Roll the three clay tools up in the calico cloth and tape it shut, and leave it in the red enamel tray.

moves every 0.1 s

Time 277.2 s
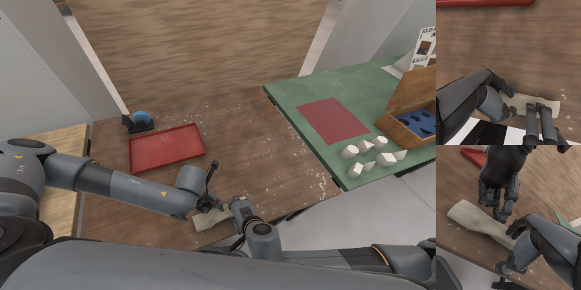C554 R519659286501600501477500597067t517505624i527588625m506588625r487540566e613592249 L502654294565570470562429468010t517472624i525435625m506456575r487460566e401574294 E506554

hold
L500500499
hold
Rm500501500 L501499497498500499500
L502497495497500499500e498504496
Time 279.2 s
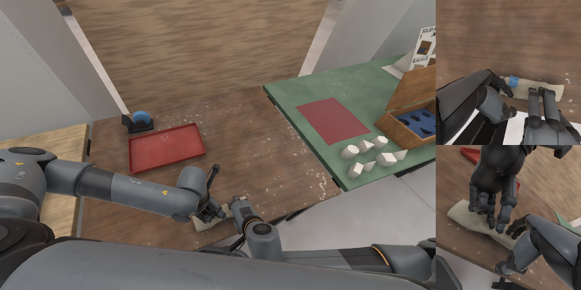C554 R519659286501600501477500597067t517505624i527588625m506588624r487540566e613592249 L504653285568561459559422480010t517472624i525435625m506456575r487460566e401577291 E506554

Rm500500501 L501499493495500499500
L501498494496500499500i500501500
L501498494496500499500
L501498497
L501499499
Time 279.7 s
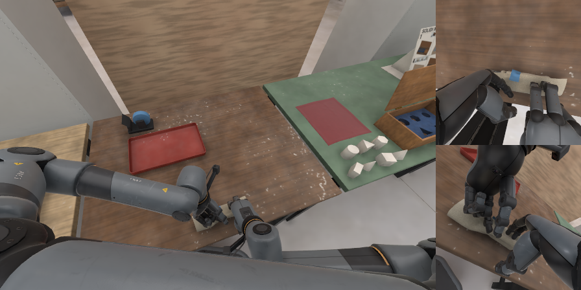C554 R519659286501600501477500597067t517505624i527588625m506588625r487540566e613592249 L505652282568558455558420485010t517472624i525436625m506456575r487460566e401577291 E506554

Rm500499500
Rm500499499
hold
hold
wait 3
Rm500501500
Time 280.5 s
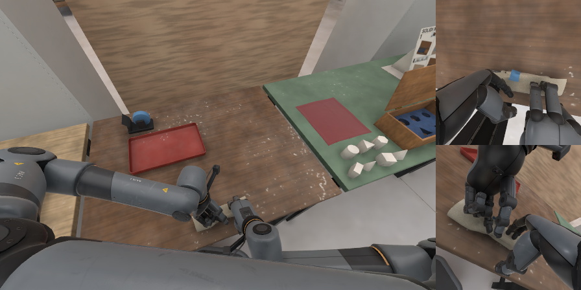C554 R519659286501600500477500597066t517505624i527588625m506588624r487540566e613592249 L505652282568558455558420485010t517472624i525436625m506456575r487460566e401577291 E506554

hold
hold
hold
Rm500500501
hold
